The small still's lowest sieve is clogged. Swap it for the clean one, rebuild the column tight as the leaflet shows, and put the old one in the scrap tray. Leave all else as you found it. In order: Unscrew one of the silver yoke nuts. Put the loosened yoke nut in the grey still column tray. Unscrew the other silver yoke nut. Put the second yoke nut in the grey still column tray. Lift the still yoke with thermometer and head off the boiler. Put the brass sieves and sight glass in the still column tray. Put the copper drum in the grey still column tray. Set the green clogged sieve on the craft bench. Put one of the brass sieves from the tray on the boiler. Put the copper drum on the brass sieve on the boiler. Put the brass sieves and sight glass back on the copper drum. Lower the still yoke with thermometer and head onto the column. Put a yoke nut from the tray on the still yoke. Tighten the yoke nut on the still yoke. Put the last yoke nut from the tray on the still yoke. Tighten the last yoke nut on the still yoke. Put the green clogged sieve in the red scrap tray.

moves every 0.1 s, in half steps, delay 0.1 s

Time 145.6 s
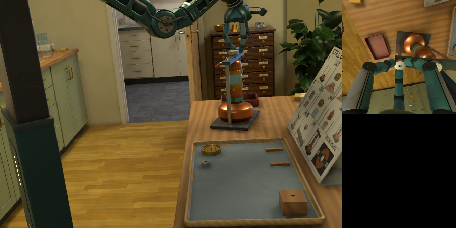C518 R558555613500600500430500429020t500483652i519511652m486508652e491525577

R500498500502430501500
R500498500502426501500
R502498501500426500500t500509496i487493494m512493494
R502498501500426500500t500510495i486492493m513492492
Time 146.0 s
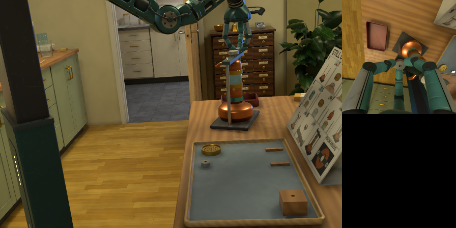C518 R558555612500600500473500404020t500483652i519511652m485508652e495519575

R501498503502426501500t500511495i484491492m515491491
R501498503502426501500
R501498503500426500500i484492492
R501500503500428500500
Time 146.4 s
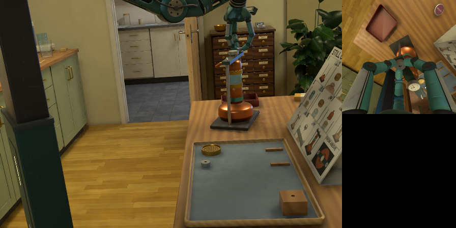C518 R558555612500600500525500403020t500483652i518510652m485508652e502509576

R502500505500438500500
R502500505500454500500
R500500504500472500500
hold
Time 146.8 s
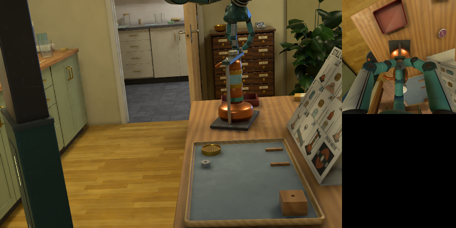C518 R558555612500600501562501422020t500484652i518510652m485509652e506497577

hold
Rt500509496i487494494m513492493
Rt500504498i494497497m506497497
Rt500499500i501500500m499500500
Rt500499500
Rt500498500i501501500m499501500
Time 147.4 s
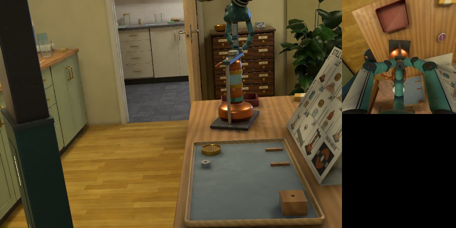C518 R558555612500600501563501422023t500483652i519511652m483510653e506496578

R501500503t500497500i502501500m499500500
Rt500495500i504502500m497502499
Rt500494500i504502500m496502499
Ri502501500m496502499
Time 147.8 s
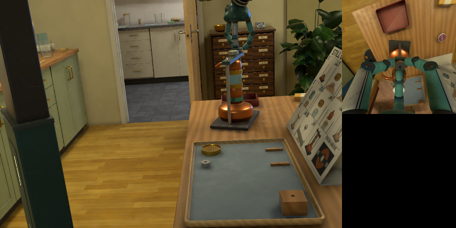C518 R558555613500600500563500422030t500479652i522512652m480511652e506496578

hold
R500500500500502500500t500498501m499500501
R500500500500518500500
R500500500500540500500
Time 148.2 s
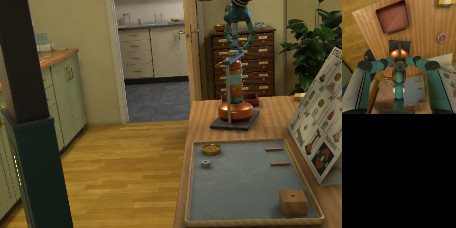C518 R558555613500600500559500419036t500474652i523513652m477513653e506498578

R501502498500570500500
R501500498500594500500
R498500499500606500500
R497500501500610500500
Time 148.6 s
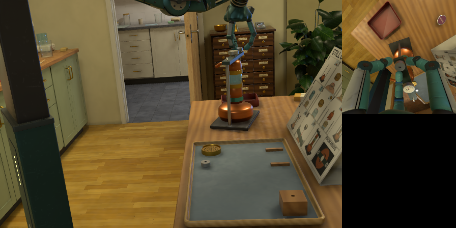C518 R558555613500600500512500401036t500474653i523513652m477513653e498515575

R497500501500612500500
R499500502500608500500
R499500502500592500500
R500500500501570498500
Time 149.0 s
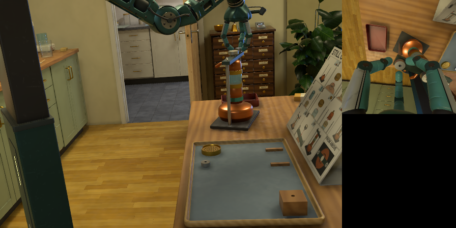C518 R558555613500600500439500421036t500474653i523513652m478513653e491524577

R500500500499540497500
R500500500498516499500
hold
hold
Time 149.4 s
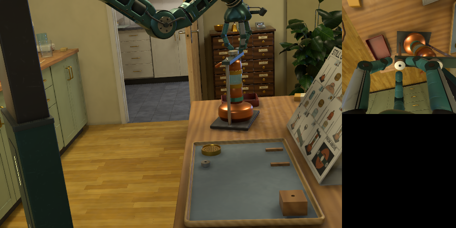C518 R558555613501600500421501439036t500474653i523513652m478513653e489526578

Rt500502500m502499500
Rt500505500i497498501m505497500
Rt500505500
Rt500505500i496498501m505497500
Rt500505500i495497500m505497500
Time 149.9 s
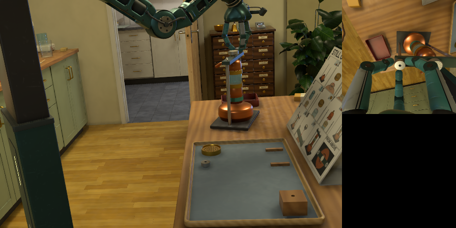C518 R558555613501600500421500439026t500480653i520512653m483510653e489526578

Rt500505500i494497500m505497500
Rt500505500i499499499m506497499
Rt500504498i494496497m506497497
Rt500508495i487493493m511493493
Rt500510495i485492493m513493493
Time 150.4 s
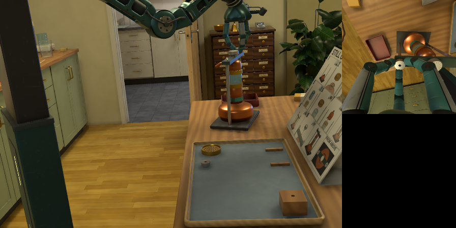C518 R558555613501600500421500439021t500482653i519511653m485509653e489526578

hold
R500500500500488500500t500509496i487492494
R500500500500472500500
R500500500500454500500
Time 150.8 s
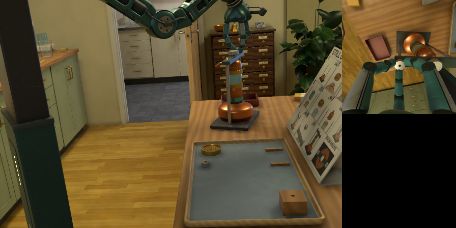C518 R558555613501600500425500434020t500483652i518510653m485508653e490525577

R499500502500438500500
R500500500502428501500
R500500500502426501500
R500500500500426500500i486492493m513493493
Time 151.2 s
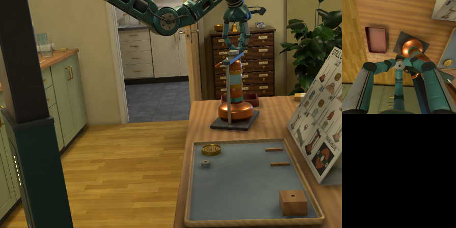C518 R558555612500600500461500408020t500483652i518510653m485508653e494521575

R501500503500426500500i487492493m512493493
R501500503500426500500
R501500503502428501500i486492493m513493493
R501500503500428500500t500510495i485491492m515492492
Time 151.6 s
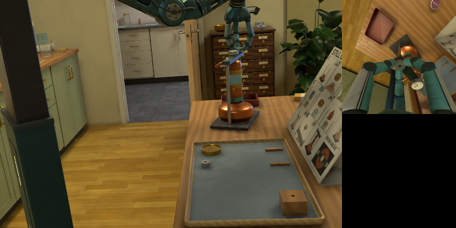C518 R558555612501600500513500401020t500483652i518510653m485509653e500513575

R501500503500428500500t500511494i483490491m516491490
R500500504500438500500t500512494m517490490
R500500504500452500500
R500500504500472500500
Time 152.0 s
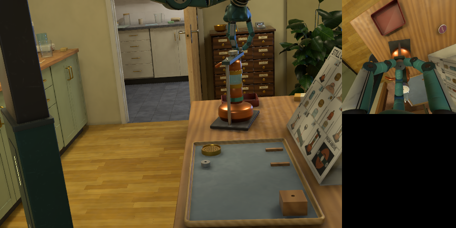C518 R558555612500600501559500419020t500483652i518510652m485509652e505500577

hold
hold
Rt500510496i485491493m515492492
Rt500504498i494496497m506496497
Rt500499500i501500500m499500500
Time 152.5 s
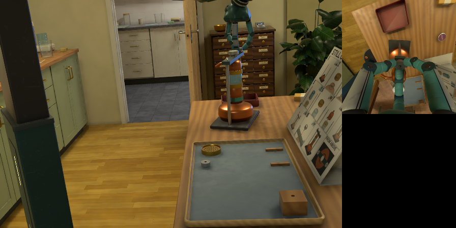C518 R558555612500600501563501422020t500483652i518510653m485509652e506497577

Rt500499500
Rt500498500i501501500m499501500
Rt500498500i502501500m499500500
Rt500495500i504502500m497502499
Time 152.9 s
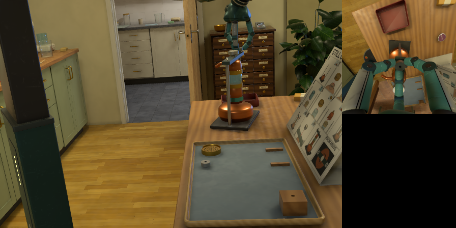C518 R558555613500600501563501422026t500481652i520511653m482511653e506497578

Rt500494500i504502500m495503499
Ri502501500m495503499
Rm497502500
Rt500498500m499500500
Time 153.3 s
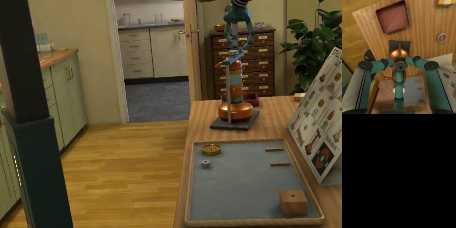C518 R558555613500600501563500422036t500475652i523513653m477513652e506497578

R500500500500518500500
R500500500500540500500
R500500500500570500500
R500500500500594500500
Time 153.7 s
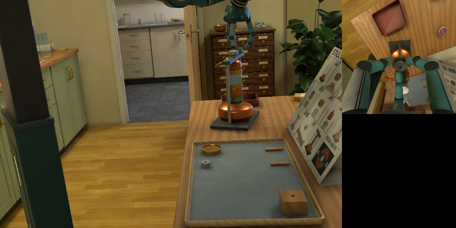C518 R558555613500600500539500408036t500474652i523513653m477513652e503507576

R500500500500606500500
R500498500500610500500
R500498500500612500500
R499500502500610500500
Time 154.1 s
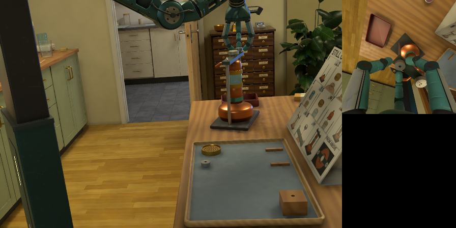C518 R558555612500600500454500411036t500474652i523513653m477513652e494521575

R499500502500592500500
R499500502500570500500
R500500500500540500500
R500500500500516500500
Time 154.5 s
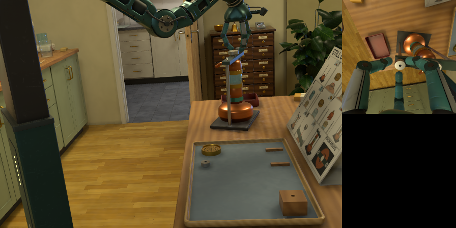C518 R558555613500600501421500439036t500474652i523513653m477513652e490525578

hold
hold
Rt500503500i495497499m503498500
Rt500504500m504498500
Rm504498500
